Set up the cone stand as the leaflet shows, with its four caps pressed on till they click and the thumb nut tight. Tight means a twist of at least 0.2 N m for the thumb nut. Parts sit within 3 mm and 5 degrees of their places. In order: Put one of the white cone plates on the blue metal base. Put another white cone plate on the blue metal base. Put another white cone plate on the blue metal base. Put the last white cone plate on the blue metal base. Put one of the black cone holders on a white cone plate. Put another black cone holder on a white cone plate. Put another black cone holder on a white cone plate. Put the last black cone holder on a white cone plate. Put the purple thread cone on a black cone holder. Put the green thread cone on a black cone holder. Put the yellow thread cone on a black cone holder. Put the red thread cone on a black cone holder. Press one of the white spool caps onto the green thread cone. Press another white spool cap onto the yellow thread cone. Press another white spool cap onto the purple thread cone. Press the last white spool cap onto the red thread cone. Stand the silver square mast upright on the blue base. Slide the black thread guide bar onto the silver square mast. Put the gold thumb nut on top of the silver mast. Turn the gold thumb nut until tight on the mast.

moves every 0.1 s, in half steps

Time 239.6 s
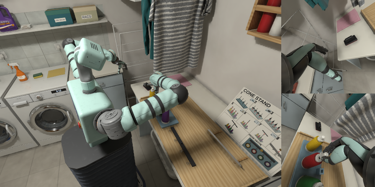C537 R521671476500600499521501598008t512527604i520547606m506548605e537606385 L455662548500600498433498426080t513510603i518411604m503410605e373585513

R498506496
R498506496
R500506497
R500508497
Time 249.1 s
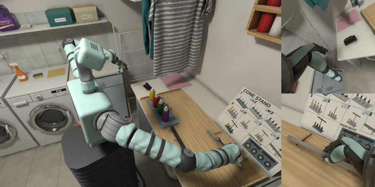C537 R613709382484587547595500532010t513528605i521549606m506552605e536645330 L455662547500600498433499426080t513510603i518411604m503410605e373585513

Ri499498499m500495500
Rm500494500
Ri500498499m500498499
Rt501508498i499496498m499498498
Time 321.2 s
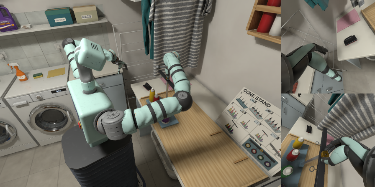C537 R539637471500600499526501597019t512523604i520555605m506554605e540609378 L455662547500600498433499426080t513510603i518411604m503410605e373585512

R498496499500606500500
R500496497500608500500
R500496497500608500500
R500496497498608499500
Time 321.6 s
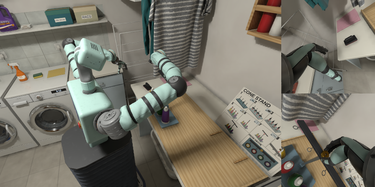C537 R538638473498600500588502548019t512523604i520555605m506554605e533594386 L455662548500600498433499426080t513510603i518411604m503410605e373585512

R500496497498608499500
R500496497498608499500
R500494497497602498500
R500494497498584496500
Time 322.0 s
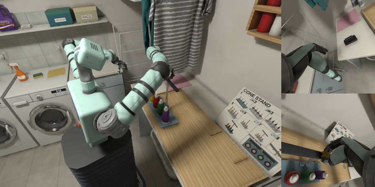C537 R539637474498600500595502469019t512523604i520555605m506554605e516585404 L455662548500600498433499426080t513510603i518411604m503410605e373585512

R498494499500562497500
R497494498500534500500
Rt503513496
hold
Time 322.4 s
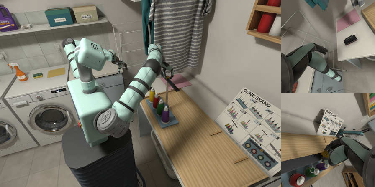C537 R540637475499600500582501443019t513523604i520555605m506554605e510586412 L455662548500600498433498426080t513510603i518411604m503410605e373585512

hold
hold
R498496496500496500500t501509498i499496499m499495498
R498496496500488500500t500502500i500499500m500499500
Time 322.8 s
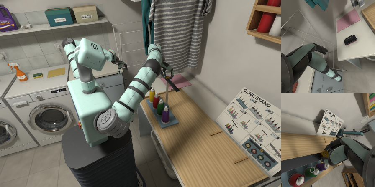C537 R540637475499600500583501444019t514523604i520555605m506554605e510586412 L455662548500600498433498426080t513510603i518411604m503410605e373585512

R499496494500472500500t500499500i500501500m500501500
R499498494500452500500t500499500i500502500m501502500
R501498496500428500500t500498500i500502500m500502500e561506443
R501498496502410501500t499498500i500502500m500503500
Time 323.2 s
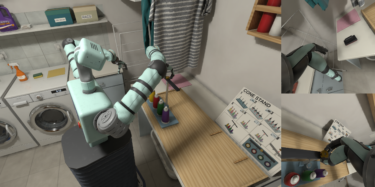C537 R539637474500600499598500478023t514521605i520558605m506556605e518585403 L455662548500600498433499426080t513510603i518411604m503410605e373585512

R501496496502402501500t499495500i500505500m500506500
R500498497502400501500t499496500i500504500
R500498497502400501500m500504500
R500498497502400501500
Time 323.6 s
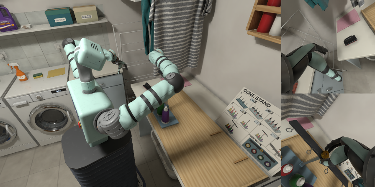C537 R539637473500600499590501543032t513517605i520562605m506561605e533595386 L455662547500600498433499426080t513510603i518411604m503410605e373585512

R500498497502402501500
R500500497500402500500
R500500497500400500500
R501500498500400503500
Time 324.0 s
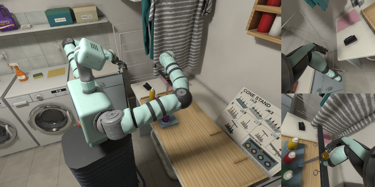C537 R539637471502600499526501597033t513517605i520562605m506562605e540609378 L455662547500600498433499426080t513510603i518411604m503410605e373585512

R501500498500402503500
R500500497500402503500
R498498496500400500500
R498498496500402500500
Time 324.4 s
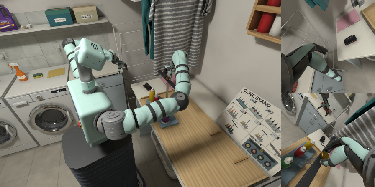C537 R541637471501600500452500588033t513516605i520562605m506562605e538617387 L455662548500600498433499426080t513510603i518411604m503410605e373585512

R497498498500420500500
R497498498501440498500
R498498496500468497500
R496498495498490499500
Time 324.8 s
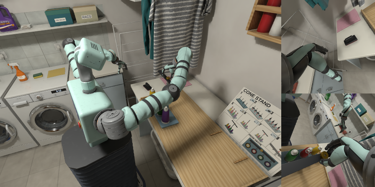C537 R542637471500600501418500557033t513516605i520562605m506562605e532614399 L455662548500600498433498426080t513510603i518411604m503410605e373584512

hold
R499496494
Rt500504500i500497500m500497500
Rt500506500i500495500m500495500
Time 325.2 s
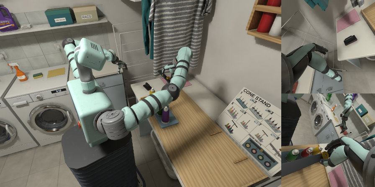C537 R541637471500600501417500556032t513517605i520562605m506562605e531614400 L455662547500600498433499426080t513510603i518411604m503410605e373584512

Rt500506500i500495500m500494500
Rt500505500i500495500m500494500
Rt500505500i500495500m500494500
Rt499500500i500495500m500499500
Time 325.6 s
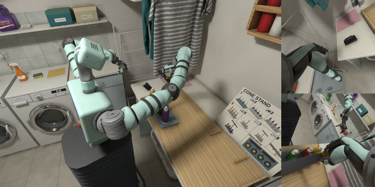C537 R541637471501600500417500556021t513522605i520556606m506556606e531614400 L455662548500600498433498426080t513510603i518411604m503410605e373584512

R500498497500504500500t500503499i500499500m499498499
R500498497500516500500t500509497i499498499m499496498
R498498496500532500500t501514496i499496498m499494497
R499498494500554500500t501511497m500495498e531524451
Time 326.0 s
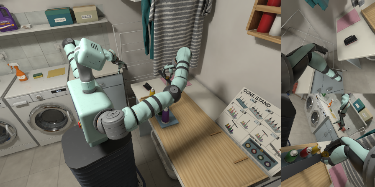C537 R541637471501600500426501567019t512523604i520555605m505555605e534615396 L455662548500600498433498426080t513510603i518411604m503410605e373584512

R501496496500574500500
R501496496502590501500t502511497i499495499m500494498
R498496496502602501500t502513497i499494499m500493498
R496496495501606498500t502514496
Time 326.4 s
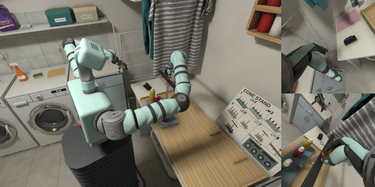C537 R540637471500600499483501599019t512523604i520555605m505555605e540616382 L455662547500600498433498426080t513510603i518411604m503410605e373584512

R497496498501606498500i499494498
R498496499502606501500
R498496499502606501500
R500496497500608500500
